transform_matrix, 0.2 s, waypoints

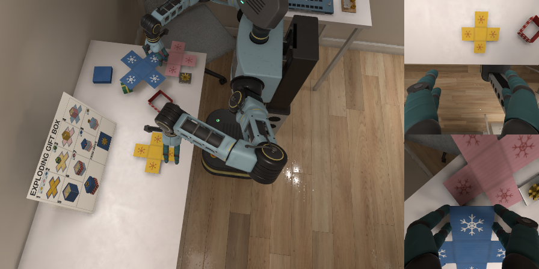R 488 -137 875, 1 1 -100, -83 56 0, 71, tips 19 -43 131, 19 45 131, -19 45 131, -19 -44 131. L 305 376 1097, 0 0 -100, 0 -100 0, 112, tips 19 66 131, 19 -66 131, -19 -66 131, -19 66 131. Base. Camera 185 734 2118, 2 -37 -93, -99 -12 2
right matrix: -0.564 -0.826 0.010 0.488 -0.826 0.564 0.014 -0.137 -0.017 0.000 -1.000 0.875; gripper: 0.071; thumb: 0.019 -0.043 0.131; index: 0.019 0.045 0.131; middle: -0.019 0.045 0.131; ring: -0.019 -0.044 0.131
left matrix: 1.000 0.000 -0.003 0.305 0.000 -1.000 -0.002 0.376 -0.003 0.002 -1.000 1.097; gripper: 0.112; thumb: 0.019 0.066 0.131; index: 0.019 -0.066 0.131; middle: -0.019 -0.066 0.131; ring: -0.019 0.066 0.131
base: 0.000 0.000 0.000

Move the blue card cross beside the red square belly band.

right matrix: -0.564 -0.826 0.007 0.464 -0.826 0.564 0.021 -0.106 -0.021 0.006 -1.000 0.874; gripper: 0.057; thumb: 0.019 -0.032 0.130; index: 0.019 0.027 0.130; middle: -0.019 0.027 0.130; ring: -0.019 -0.027 0.130
left matrix: 1.000 0.000 -0.002 0.305 0.000 -1.000 0.000 0.376 -0.002 0.000 -1.000 1.097
